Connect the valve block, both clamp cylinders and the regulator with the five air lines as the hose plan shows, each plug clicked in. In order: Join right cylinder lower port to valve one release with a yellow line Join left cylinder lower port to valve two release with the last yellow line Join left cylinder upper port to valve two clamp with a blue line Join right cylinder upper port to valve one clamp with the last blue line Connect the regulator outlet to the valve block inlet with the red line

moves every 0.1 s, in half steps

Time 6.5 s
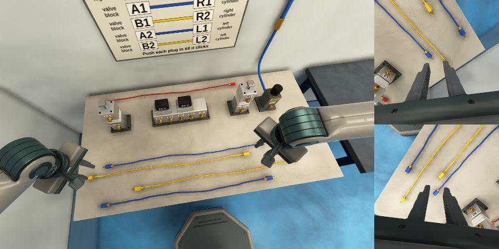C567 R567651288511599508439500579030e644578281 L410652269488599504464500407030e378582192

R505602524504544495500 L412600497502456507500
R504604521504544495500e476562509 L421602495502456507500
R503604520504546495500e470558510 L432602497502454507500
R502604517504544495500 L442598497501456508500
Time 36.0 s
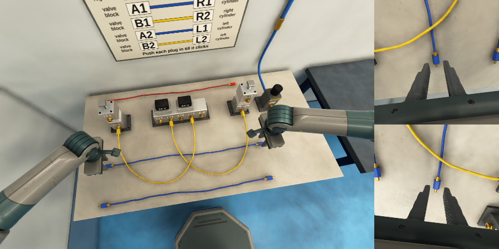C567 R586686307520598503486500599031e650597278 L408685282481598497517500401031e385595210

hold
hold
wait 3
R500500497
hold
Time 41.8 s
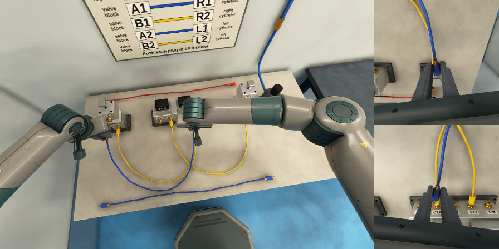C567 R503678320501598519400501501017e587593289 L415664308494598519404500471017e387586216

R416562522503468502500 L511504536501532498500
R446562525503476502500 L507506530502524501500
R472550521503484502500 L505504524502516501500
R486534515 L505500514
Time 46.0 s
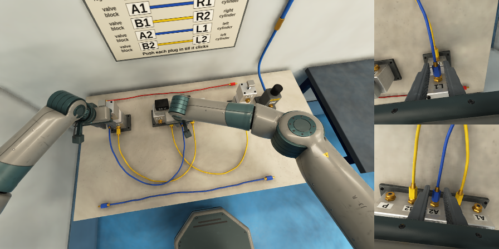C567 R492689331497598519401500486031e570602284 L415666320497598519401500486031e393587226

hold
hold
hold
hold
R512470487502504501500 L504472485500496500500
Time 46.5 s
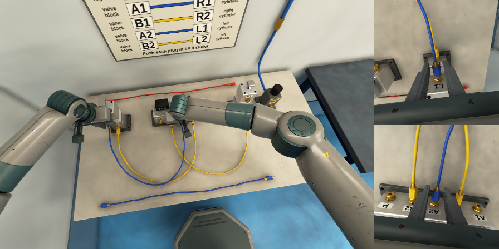C567 R492689331497598519401500486031e570602284 L415666320497598519401500486031e393587226

R526446472502510501500 L504450468500488500500
R555440454500524500500 L502450444500476500500
R579454439500536500500 L499468424500464500500
R596476432497544500500 L497490415500456500500
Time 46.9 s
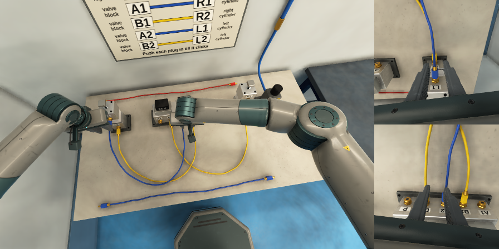C567 R501681324500598521400500500031e580597288 L415659311494598519404500472031e389585220

R605486431497548500500 L494502415500452500500e472494451
R607494431497548500500 L495508416500452500500e476498452
R607494431498550499500 L497512418500452500500
R607496428498550499500 L499514414498452499500
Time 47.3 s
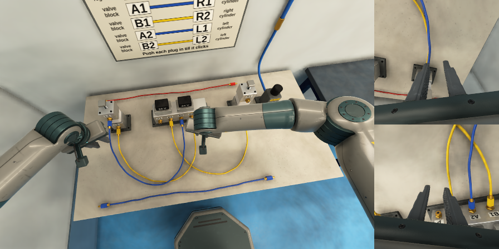C567 R518679313505598520404499527031e596595290 L414661298489598517416500446031e385584211

R607496428498550499500 L498518413498452499500
R607498428498550499500 L496522412498452499500
R606500429498550499500 L497526415500452500500
R607500431498550499500 L497528415500452500500
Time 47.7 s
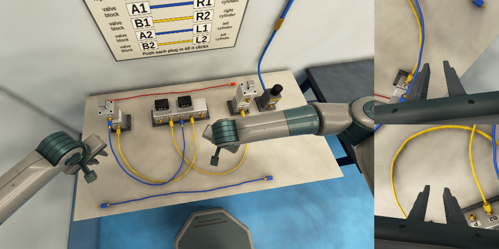C567 R535679302510598518415499553031e610595289 L413665283485598514434500425031e381586202

R610500430498550499500 L495530416500452500500
R611502429497550498500e584506485 L497530415498450499500e487506460
R611506429497550498500e583506483 L497532415498450499500
R609508429498548499500 L498534413498452499500
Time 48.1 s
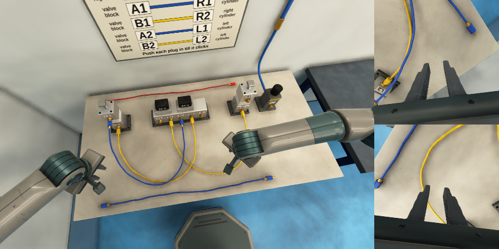C567 R553680290514598514433499575031e624596287 L412670270482598509458501409031e379587195

R607510431498548499500 L496536412500452500500
R606512429498550499500 L496538412500452500500
R607514428498550499500 L497540410500452500500
R607516428498550499500 L499544412500452500500
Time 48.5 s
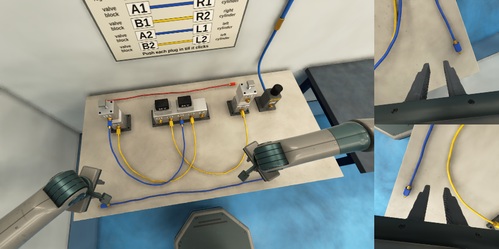C567 R570682279517598509457499590031e639599282 L411677255481598504484501401031e377589186

R603516430498548499500 L499544414499452502500
R591516439498542499500 L499538424499458502500
R576514449498536499500 L499532439498464499500
R555510464500526500500 L499522454498474499500
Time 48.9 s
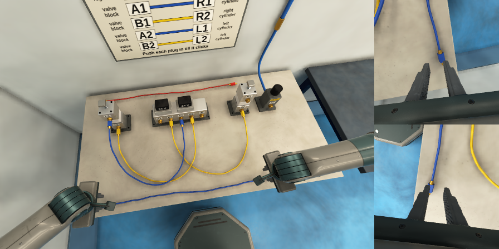C567 R585684269519598504479500598031e653602275 L411684243480598499508500400031e376591180

R538506476500518500500 L498514469500482500500
R522504487500510500500 L500506483500490500500
R510502493 L502502491
hold
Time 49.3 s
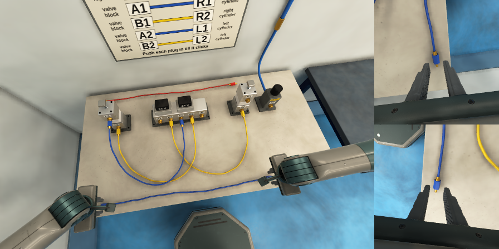C567 R588685267519598503485500599031e658603272 L411685240480598497514500401031e376592178

hold
hold
R504520498 L503518500
R506542499e494518498 L504540501
R504554498 L504552501
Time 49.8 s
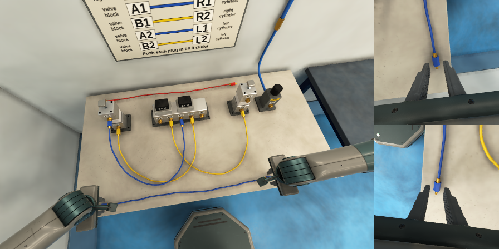C567 R589689267520598503485500599031e658604272 L411689241481598497514500401031e376592179

R503550500 L504550501
R503540500 L502540501e504510521
R502530497 L503532500e502506517
R502520497 L501520498
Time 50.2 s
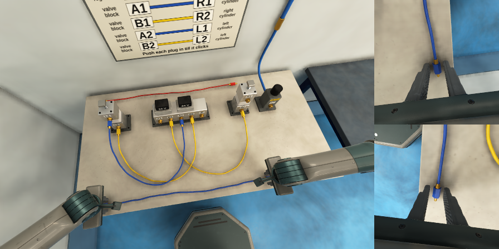C567 R589696267520598503485500599031e657608271 L411696241481598497514500401031e377595182

R501514498 L502512497
R501508498
hold
hold
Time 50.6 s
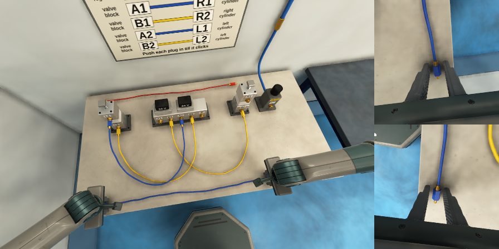C567 R589698267520598503485500599031e657609271 L411698241481598497514500401031e377595182

R501500498500500500469 L501498498500500500469
hold
hold
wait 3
R501468506500488500500 L504464508500512500500
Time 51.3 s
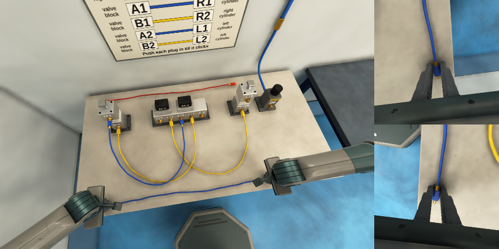C567 R589698267520598503485500599017e657609271 L411698241481598497514500401017e377595182

R497440518500476500500 L506428522500524500500
R492418544500462500500 L509398547500536500500
R488418569500456500500 L512392567500544500500
R485430594500452500500 L513402592499548502500
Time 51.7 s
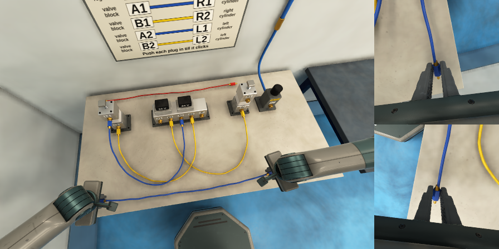C567 R587687273519598506468500595017e657601273 L412685247481598501497500400017e377592182

R482446607500454500500 L515418606499548502500e511476571
R485462604500458500500 L512434604499542502500
R487472588502466501500e486464512 L510446590502534501500
R493482555502478501500e492478507 L505464556502522501500
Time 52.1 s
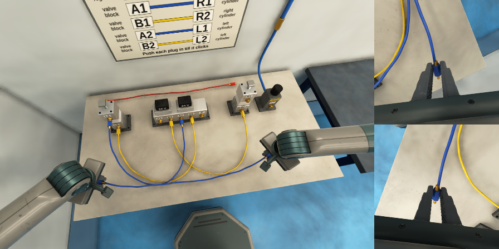C567 R584680290517598510446501584017e655594275 L414673264481598505472499404017e379588193

hold
hold
L503496500
hold
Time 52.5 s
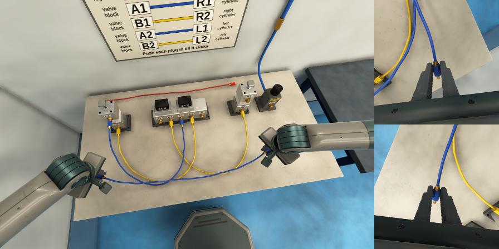C567 R584678293516598511442500581017e655592275 L414670268481598506468500405017e379587195

L503498500
hold
hold
L501498496
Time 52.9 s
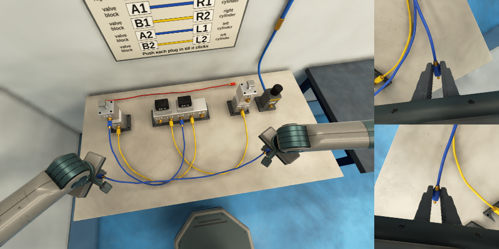C567 R584679294516598511442500582017e655592275 L414671268481598506468500405017e379587195

hold
hold
hold
R496490525500488500500 L508486529500512500500
R490482553500476500500 L515472559500524500500
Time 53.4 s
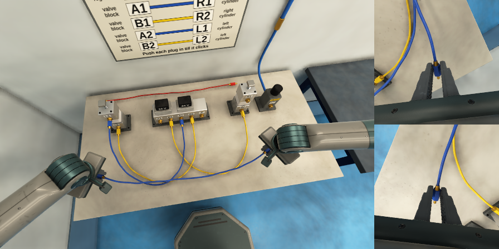C567 R584678294516598511441500581017e655592275 L414670268481598507466500406017e379587195

R485474576500464500500 L528464586500534500500
R485474584500458500500 L539466597500540500500
R484474581502454501500 L555476597503546500500
R482472574502452501500 L567484591503548500500
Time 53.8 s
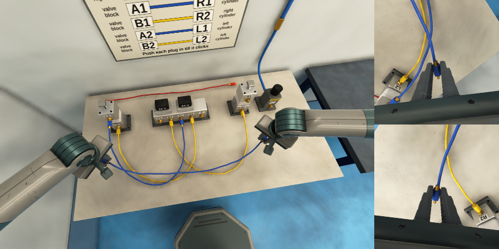C567 R581675308513598514425501566017e653589277 L420665284483598510447500415017e383586207

R482472564503452500500 L579494582503548500500
R479474557503454500500 L588502576502546501500e545500587
R481476551502454501500 L598510569500548500500e549502587
R481476548500454500500 L605518564500548500500e553508585
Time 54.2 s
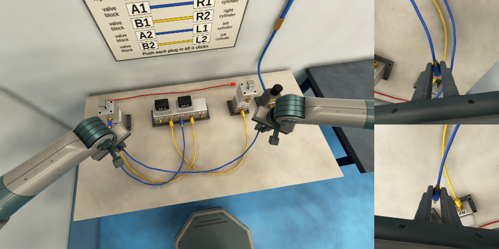C567 R577670318509598518410500543017e650586278 L433666297487598515426500433017e390586221

R483478542500452500500 L607524558500548500500e556514582
R482476541502452501500 L607526558501546498500e558516579
R481478538502452501500 L603530555503546500500
R481476538502454501500 L601530556501546498500
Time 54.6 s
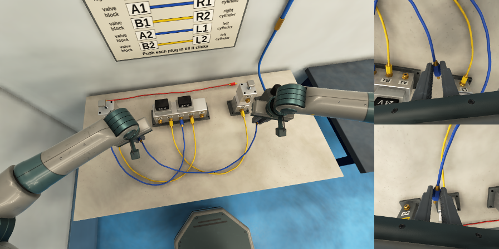C567 R574667325503598519401500517017e649584279 L451670307491598517411500455017e399589234

R482482541500456500500 L592546557502546501500
R482488541500460500500e476494512 L582562557500542500500
R486496539500468500500e476498512 L560574550501534498500
R489500532502476501500e480502510 L537574540501524498500
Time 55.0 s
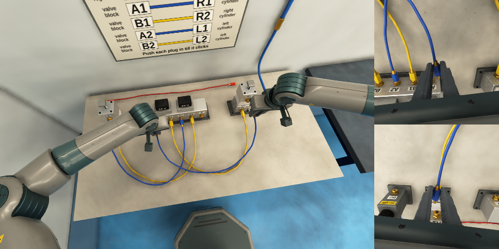C567 R571665333499598519400500493017e646583280 L465680317496598518402500478017e410594245

R494502521502484501500e484506508 L517560528503514500500
R496500512 L508542516503508500500
L502520507
R500498500500498500500
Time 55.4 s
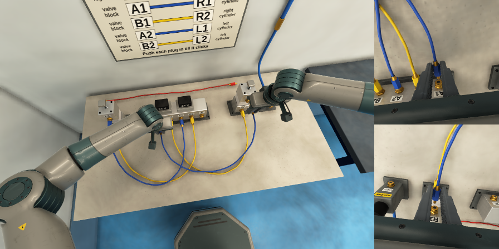C567 R570666336497598520401500486017e645583281 L467688321497598520401500485017e413599247

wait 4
R501498498
hold
L498496499
hold
hold
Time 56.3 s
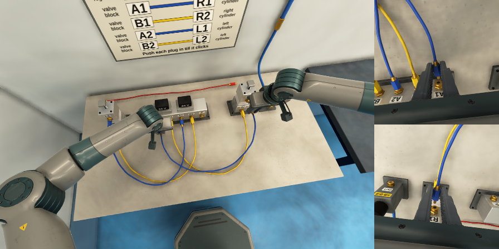C567 R570666336497598519401500485017e645583281 L467689321497598520401500485017e413599247

hold
R497498508 L502498507500502500500
R495496516 L502500517
R493498520 L503500520
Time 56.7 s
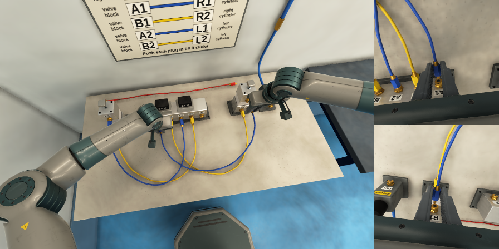C567 R570666338497598519401500486017e644583281 L467689323498598520401500486017e414599248

R495498516 L501500516
R496500512 L500500510
R498500509 L500502507
R498498509 L498500509
